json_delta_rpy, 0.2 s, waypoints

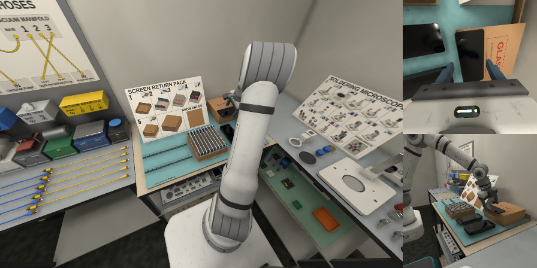R 561 -318 110, 37 0 -93, 93 0 37, 77. Base. Head -23 46. Camera -3 119 612, 64 -27 -72, -39 -92 0

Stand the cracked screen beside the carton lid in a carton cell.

{"arm": {"position": {"x": -12.7, "y": 0.4, "z": -2.3}, "rotation": {"roll": 0.0, "pitch": -16.3, "yaw": -0.1}, "grip": 0.69}}
